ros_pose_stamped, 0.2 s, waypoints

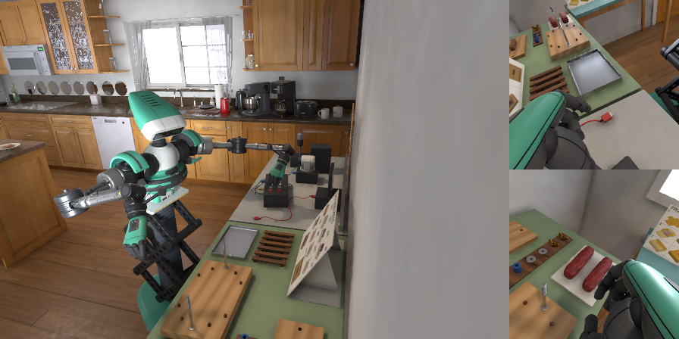R 516 -535 274, 31 14 -94, 42 -91 0, 11, tips 17 28 106, 17 66 108, 6 44 74, -10 40 66, -22 40 59. L 490 311 157, -36 -6 -93, -16 99 0, 72, tips 15 12 123, 15 -106 124, 6 -44 74, -10 -40 66, -22 -39 59. Base. Camera 1206 -1085 899, -46 80 -38, 87 48 -3
right_pose: {position: {x: 0.5159, y: -0.5354, z: 0.2743}, orientation: {x: -0.962, y: -0.211, z: -0.169, w: 0.036}}
right_gripper: {position: 0.0114}
right_thumb: {thumb_x: 0.0174, thumb_y: 0.0282, thumb_z: 0.1063}
right_index: {index_x: 0.0175, index_y: 0.0656, index_z: 0.1079}
right_middle: {middle_x: 0.0065, middle_y: 0.0436, middle_z: 0.0740}
right_ring: {ring_x: -0.0098, ring_y: 0.0399, ring_z: 0.0659}
right_little: {little_x: -0.0216, little_y: 0.0395, little_z: 0.0593}
left_pose: {position: {x: 0.4899, y: 0.3106, z: 0.1573}, orientation: {x: 0.078, y: -0.980, z: 0.016, w: 0.185}}
left_gripper: {position: 0.0720}
left_thumb: {thumb_x: 0.0152, thumb_y: 0.0124, thumb_z: 0.1229}
left_index: {index_x: 0.0155, index_y: -0.1057, index_z: 0.1237}
left_middle: {middle_x: 0.0062, middle_y: -0.0435, middle_z: 0.0740}
left_ring: {ring_x: -0.0097, ring_y: -0.0401, ring_z: 0.0657}
left_little: {little_x: -0.0217, little_y: -0.0392, little_z: 0.0594}
base: {forward: 0.0000, left: 0.0000, turn_left: 0.000}

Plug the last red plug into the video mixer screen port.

right_pose: {position: {x: 0.5173, y: -0.5359, z: 0.2733}, orientation: {x: -0.962, y: -0.211, z: -0.168, w: 0.037}}
right_gripper: {position: 0.0113}
right_thumb: {thumb_x: 0.0175, thumb_y: 0.0285, thumb_z: 0.1059}
right_index: {index_x: 0.0175, index_y: 0.0654, index_z: 0.1079}
right_middle: {middle_x: 0.0064, middle_y: 0.0437, middle_z: 0.0741}
right_ring: {ring_x: -0.0098, ring_y: 0.0398, ring_z: 0.0659}
right_little: {little_x: -0.0212, little_y: 0.0395, little_z: 0.0586}
left_pose: {position: {x: 0.4911, y: 0.3101, z: 0.1568}, orientation: {x: 0.078, y: -0.979, z: 0.015, w: 0.186}}
left_thumb: {thumb_x: 0.0153, thumb_y: 0.0125, thumb_z: 0.1233}
left_index: {index_x: 0.0157, index_y: -0.1053, index_z: 0.1243}
left_middle: {middle_x: 0.0061, middle_y: -0.0435, middle_z: 0.0736}
left_ring: {ring_x: -0.0098, ring_y: -0.0400, ring_z: 0.0654}
left_little: {little_x: -0.0213, little_y: -0.0392, little_z: 0.0587}
base: {forward: 0.0109, left: -0.0571, turn_left: 0.052}
